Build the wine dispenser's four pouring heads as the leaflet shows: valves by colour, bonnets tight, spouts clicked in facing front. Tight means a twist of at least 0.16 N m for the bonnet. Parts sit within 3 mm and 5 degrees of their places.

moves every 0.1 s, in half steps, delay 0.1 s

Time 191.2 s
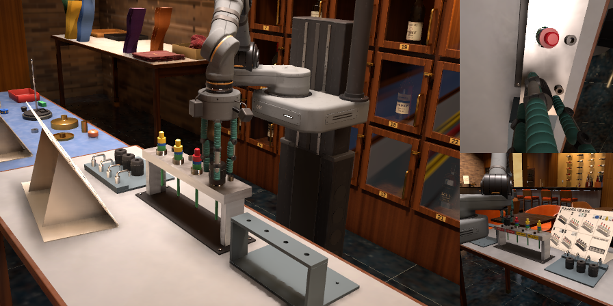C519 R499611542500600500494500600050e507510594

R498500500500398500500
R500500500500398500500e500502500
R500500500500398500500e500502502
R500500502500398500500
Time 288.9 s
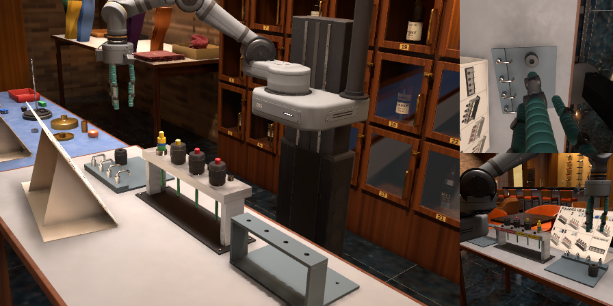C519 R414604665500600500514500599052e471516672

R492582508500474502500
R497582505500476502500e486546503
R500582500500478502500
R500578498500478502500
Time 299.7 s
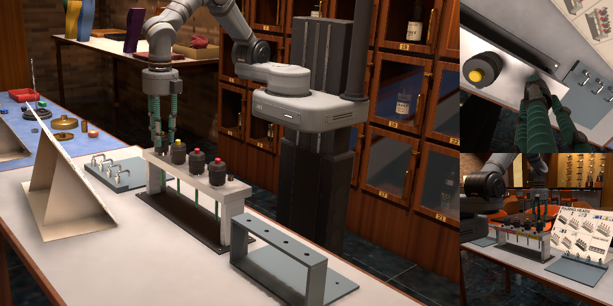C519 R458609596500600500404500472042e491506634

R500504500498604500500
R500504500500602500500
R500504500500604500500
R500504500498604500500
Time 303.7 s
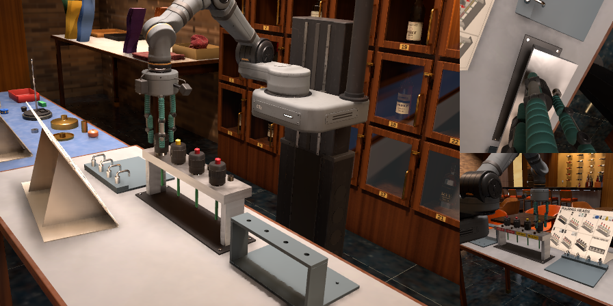C519 R458610596500600500462500592050e492509636

R500500500500392500500
R500500500500390500500
R500500500500390500500
R500500500500392500500e500502498
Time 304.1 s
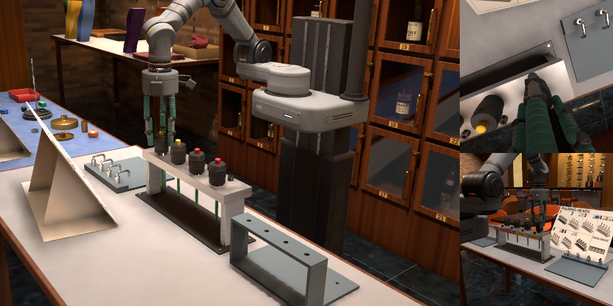C519 R458610595500600499406500534050e492507635

R500500500502390500500
R500500502500390502500
R500500500500392500500
R500500500500392500500
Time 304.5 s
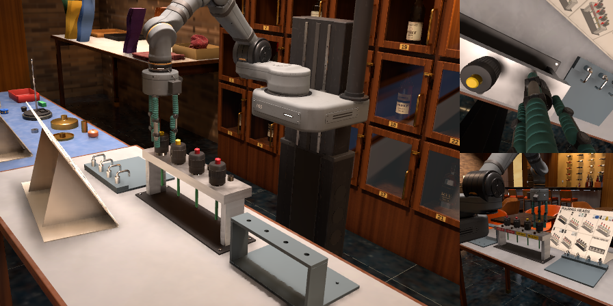C519 R458610596500600500407500463050e492507635

R500500500500394500500
R500500500500414500500
R502500500502440500488e502504500
R500500500502468501500
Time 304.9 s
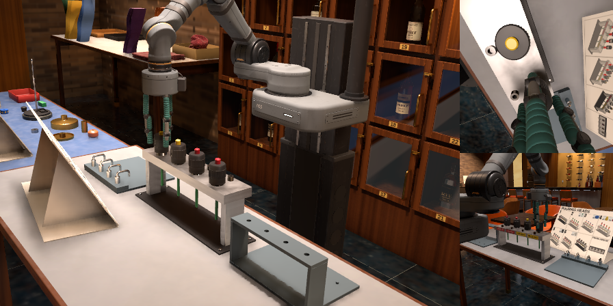C519 R458610596500600499454500411050e491505634

R500500500500490500500
hold
R500500500500500500500
hold
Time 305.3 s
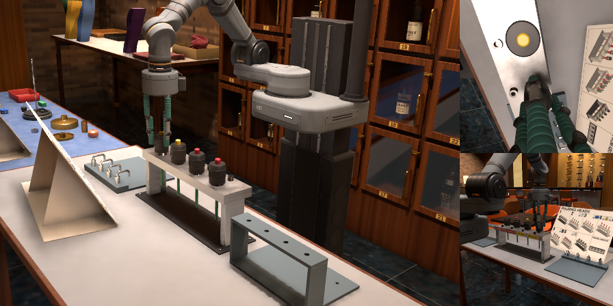C519 R458610596500600500462500407040e491506634

hold
hold
R500500500500504500500
R500500500500524500500
R500500500500548500500
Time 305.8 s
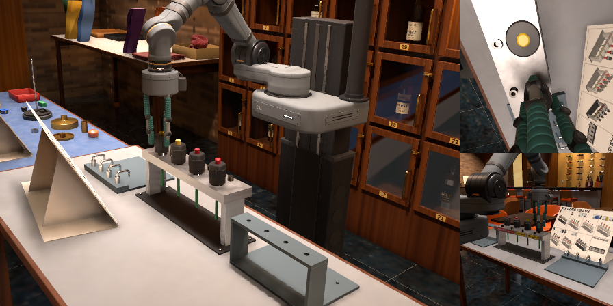C519 R458610596500600500462500408040e491506634

R500500500500576500500
R500500500500600500500
R500500500500608500500
R500500500500610500500
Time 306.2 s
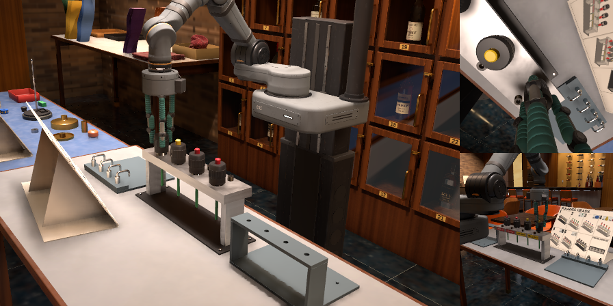C519 R458610596500600500420500441040e491506634

R500500500500610500500
R500500500500610500500
R500500500500610500500
R500500498500610500500
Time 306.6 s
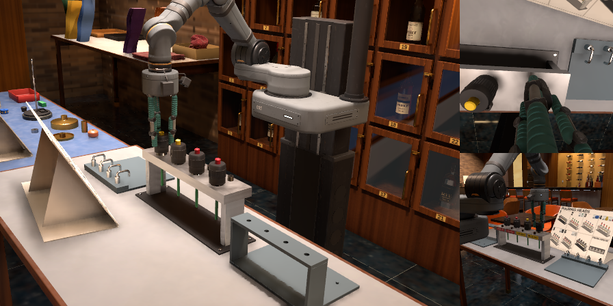C519 R458610596500600500405500530040e491507634

R500500498500608500500
R500500498500608500500
R500498498500610500500
R500498498500608500500
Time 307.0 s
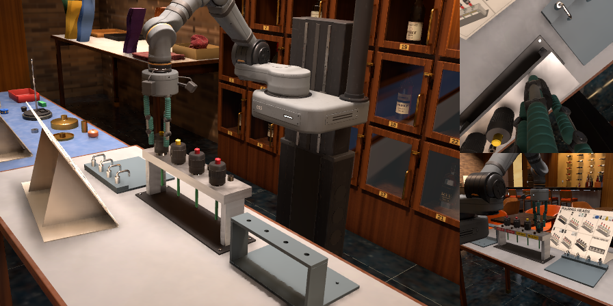C519 R458610596500600500458500591040e491507634

R500498498500608500500
R500498498500610500500
R500498498500610500500
R500498498500608500500e515536511
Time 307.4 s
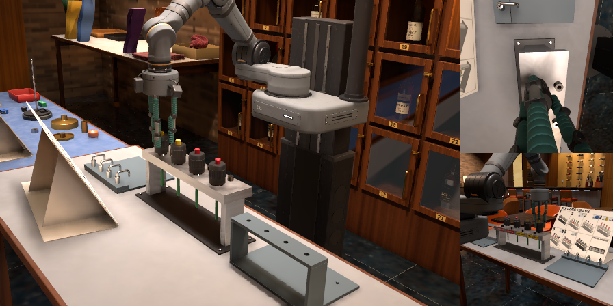C519 R458610596500600500529500596040e491507635

R500498498500608500500e516538513
R500498500499610502500e507520504
R498498499500610500500e506508507
R498498499500608500500
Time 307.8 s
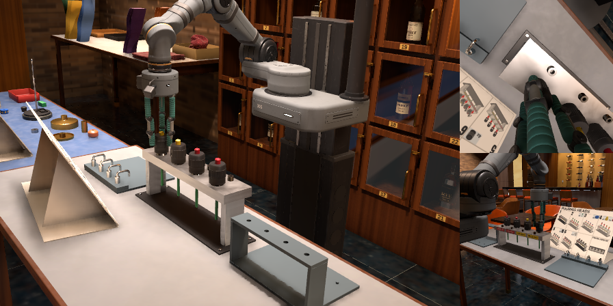C519 R458610596500600500590500543040e493513636

R500498500500610502500
R500500500500606502500
R500498500500586500500
R500498500500562500500
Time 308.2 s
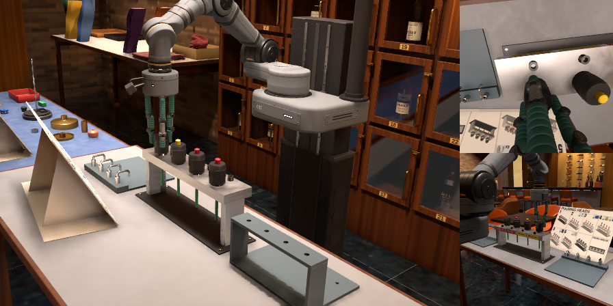C519 R458610596500600500593500463040e494514637

R500498500500534500500
hold
hold
hold
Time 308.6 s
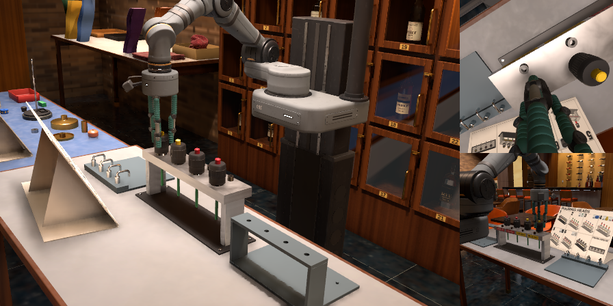C519 R458610596500600500578500437040e494515637

hold
hold
R500496500
hold
hold
R500496500500500500510
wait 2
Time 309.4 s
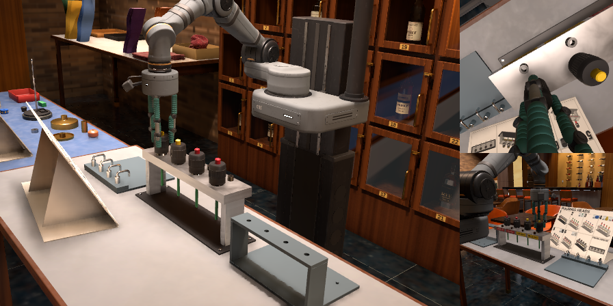C519 R458609595500600500578500438047e494515637

R500502500
R500502500500488500500
R500500500500466500500
R502500501500438500500
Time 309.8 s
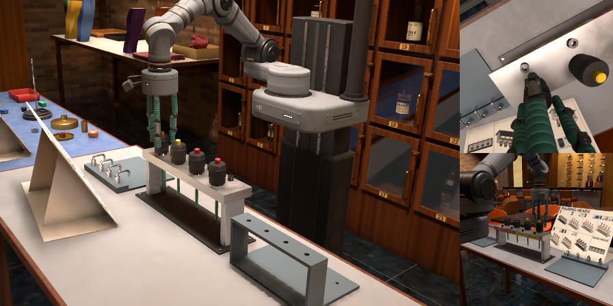C519 R458610595500600500582500443050e494515637

R502500500500410500500e500498498
R500500500500396500500e500498500
R500500500500390500500
R500502500500390500500
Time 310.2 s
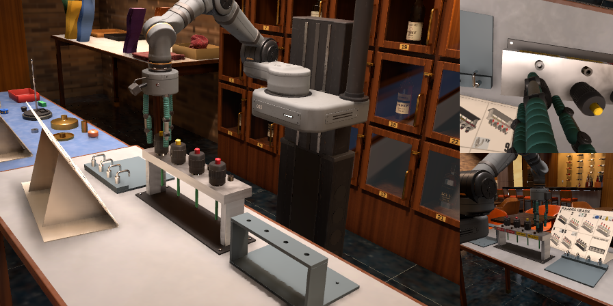C519 R458610596500600500600500508050e494514637

R498500500500390500500
R500500500500392500500
R500500500500390500500
R500500500500390500500e498498499
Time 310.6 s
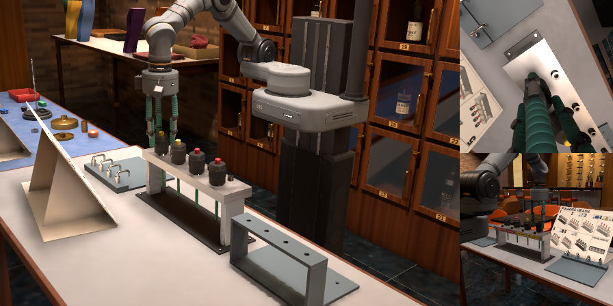C519 R458610595500600500552500586050e493510636

R500500500500392500500
R500500500500390500500
R500500500500392500500
R500500500502392500500
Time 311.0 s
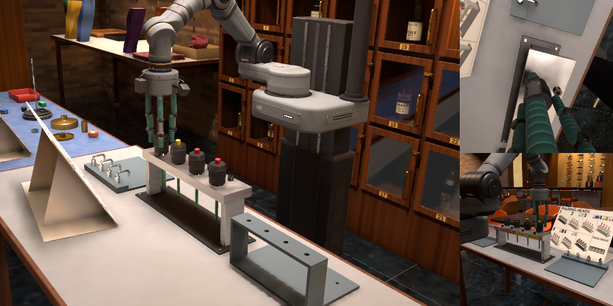C519 R458610595500600500481500598050e493510636

R500500500502392500500
R500500500500390500500e500498500
R500500502500392500500e500498502
R500500502500390500500e498496499
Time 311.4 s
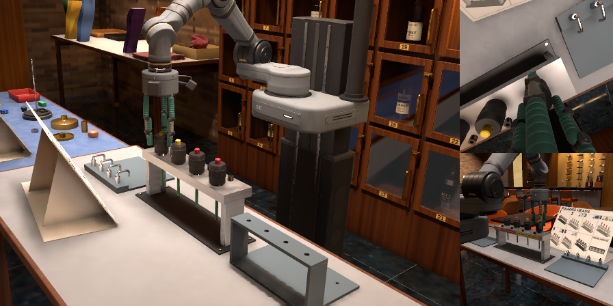C519 R458610596500600500415500553050e492508635

R500500498500390500500e497496497
R500500498500392500500e498496499
R500500500500392500500
R500500500502392500500
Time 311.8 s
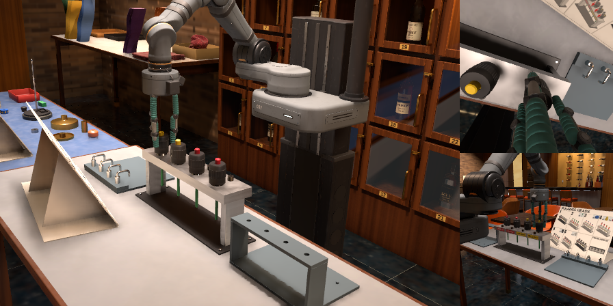C519 R458610596500600499407500462050e491507635

R500500500502392500500
R500500500500404500500
R500500500500426500500
R500500500500452502487
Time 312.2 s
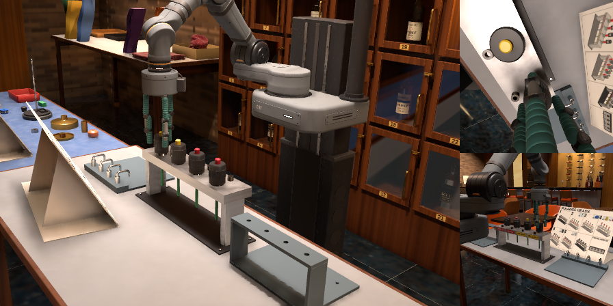C519 R458610596500600500454500411050e491505634

R500500500500480502500
R500500500500496500500
hold
R500500500
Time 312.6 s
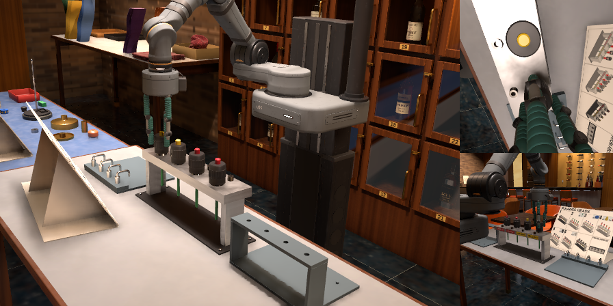C519 R458610596500600500463500407042e491505634

hold
hold
hold
R500500500500512500500
R500500500500534500500e501506504
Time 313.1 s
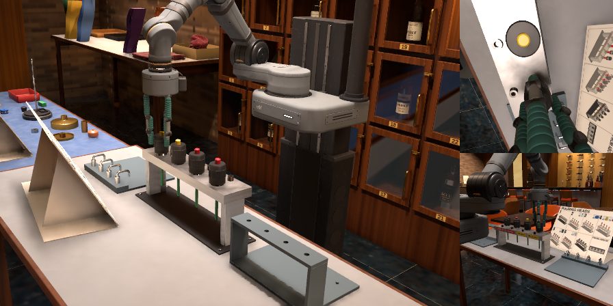C519 R458610596500600500461500408042e491505634

R500500500500564500500e503508503
R500500500500590500500e501506504
R500500500500604500500e503504503
R500500500500608500500
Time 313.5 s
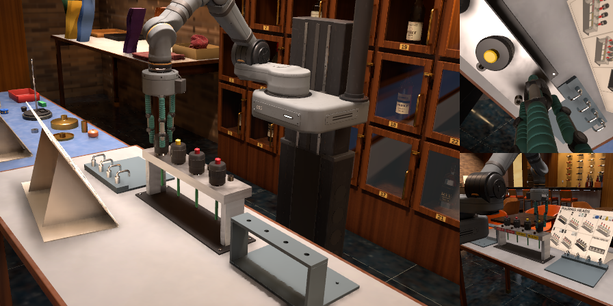C519 R458610596500600500419500441042e491506634

R500500500500610500500
R500500500500608500500
R500500500500610500500
R500500500500608500500
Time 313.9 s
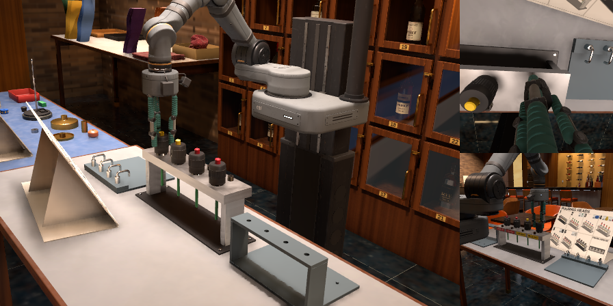C519 R458610596500600500402500520042e491507635

R500500500500610500500
R500500500500610500500
R500500500500610500500
R500500500500610500500
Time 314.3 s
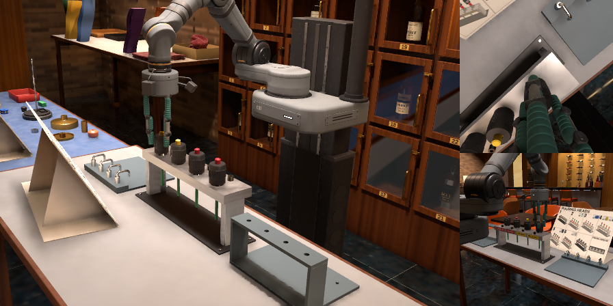C519 R458610596500600500458500591042e492508635

R500500500500608500500e510520508
R500500500500608500500e511524510
R500500500498608500500
R500500500500610500500
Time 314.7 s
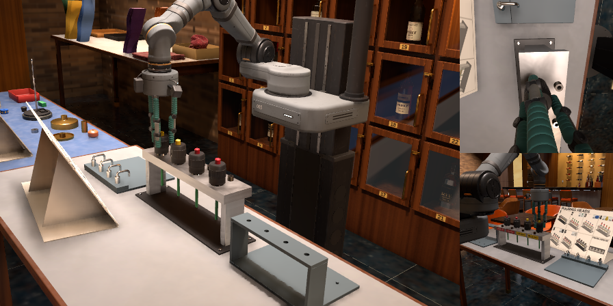C519 R458610596500600500529500596042e493511636

R500500500500610500500
R500500500500610500500
R500500500500610500500e505512503
R500500500500608500500e508514506
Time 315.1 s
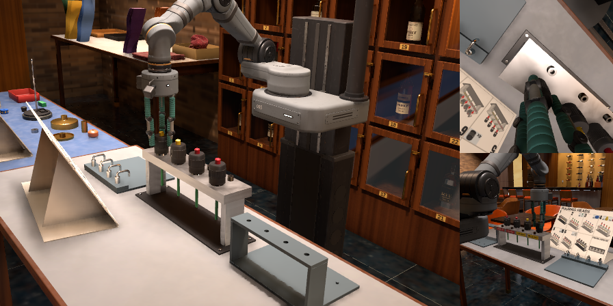C519 R458610596500600500594500533042e493513636

R500500500500610500500
R500500500500608500500
R500500500500596500500
R500500500500574500500
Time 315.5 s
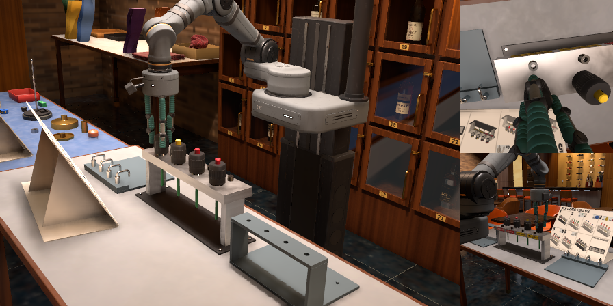C519 R458610596500600500593500463042e494514637

R500500500500548500500
R500500500500520500500
hold
R500500500500500500500
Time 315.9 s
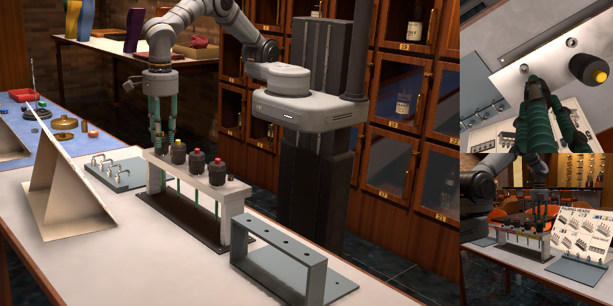C519 R458610596500600500578500438042e494515637

hold
R500500500500500500514
R500500500500500500508
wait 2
R500500500500488500500
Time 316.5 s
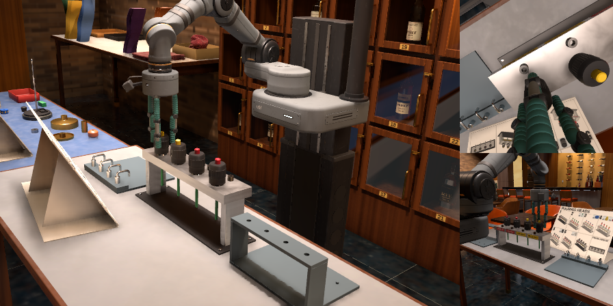C519 R458610596500600500578500438050e494515637

R500500500500466500500
R500500500500438500500
R500500500500412500500e500498500
R500500500500396500500e500498500
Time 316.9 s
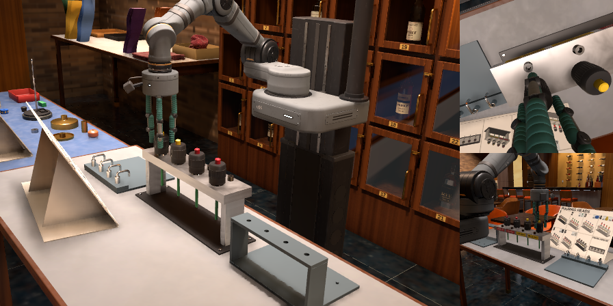C519 R458610596500600500592500460050e494514637

R500500500500390500500
R500500500500390500500
R498500500500390500500
R500500500500390500500
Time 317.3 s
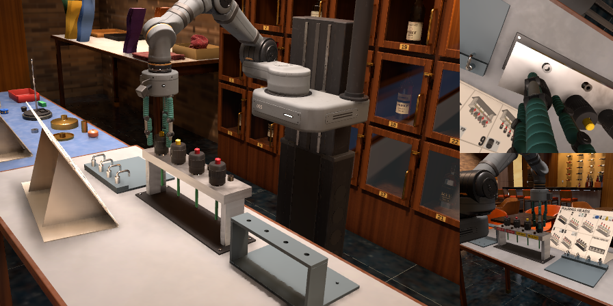C519 R458610596500600500592500539050e493513636

R500500500500392500500
R500500500500392500500e500498500
R500500500500390500500
R500500502500392500500
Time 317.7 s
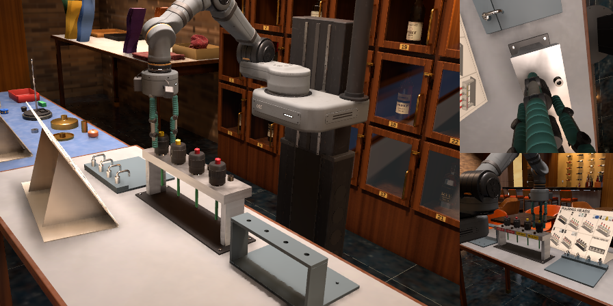C519 R458610596500600500533500594050e493511636

R500500500500392500500
R500500500500392500500
R500498498500390500500
R500498500500390500500e498498499
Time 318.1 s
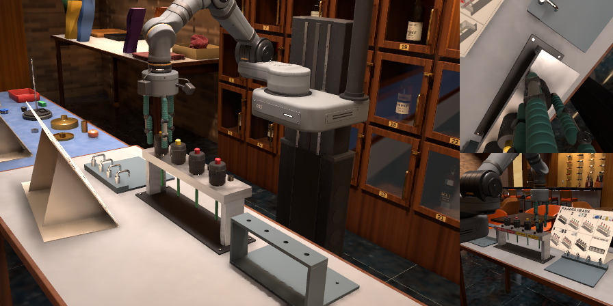C519 R458610596500600500443500582050e492508635

R500500500500392500500
R500500500500392500500
R500500500500392500500
R500502500502390500500
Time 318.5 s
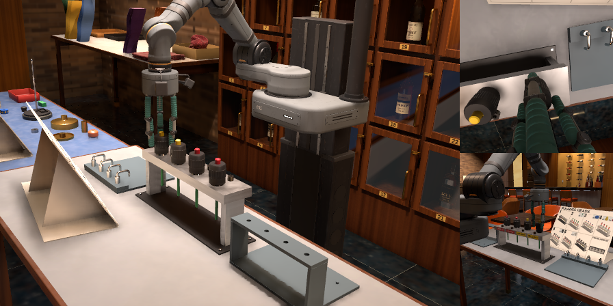C519 R458610596500600499403500524050e492507635

R500500500500392502500
R500498500500390502500e502498501
R502498501502392500500e500502500
R502500500502404500500
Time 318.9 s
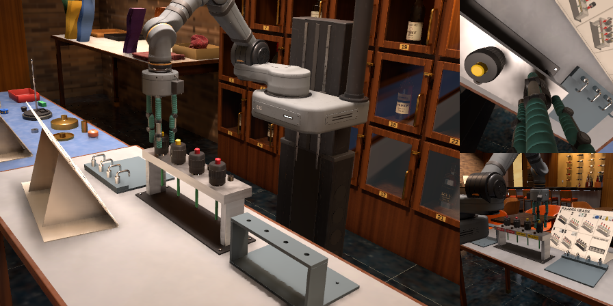C519 R458610596500600500423500436050e491506634

R500502498500424500500
R500502498500454500486
R500500500500482500500
R500500502500496500500
